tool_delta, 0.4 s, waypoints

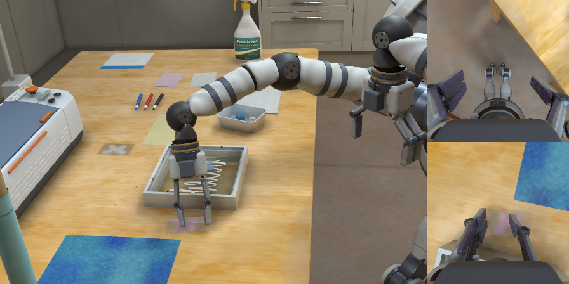R -100 749 1006, 5 91 -40, -100 4 -5, 46. L 289 555 930, 0 100 0, -57 0 82, 120. Camera 773, -4 48 87, 100 8 0

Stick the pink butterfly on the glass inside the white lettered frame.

R498507505500500500499 L501500500
